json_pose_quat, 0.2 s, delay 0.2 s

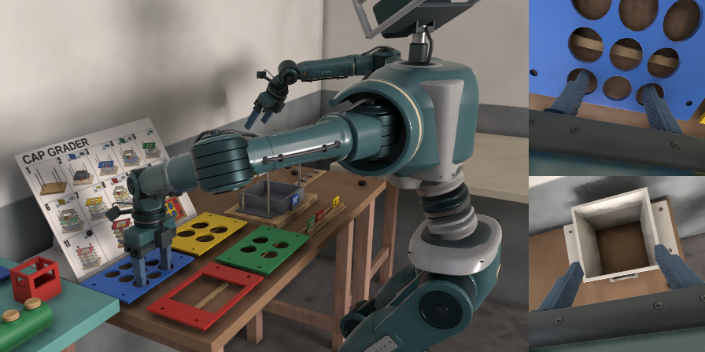R 624 -339 180, 56 -1 -83, -3 -100 0, 92. L 447 399 19, 0 0 -100, 0 -100 0, 68. Base. Camera -259 1159 584, 47 -82 -32, -87 -49 0
{"right": {"position": [0.624, -0.339, 0.180], "rotation": [0.003, 0.956, -0.014, 0.294], "gripper": 0.092}, "left": {"position": [0.447, 0.399, 0.019], "rotation": [0.001, -1.000, 0.002, 0.000], "gripper": 0.068}, "base": [0.000, 0.000, 0.000]}

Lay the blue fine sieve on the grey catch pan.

{"left": {"gripper": 0.038}}
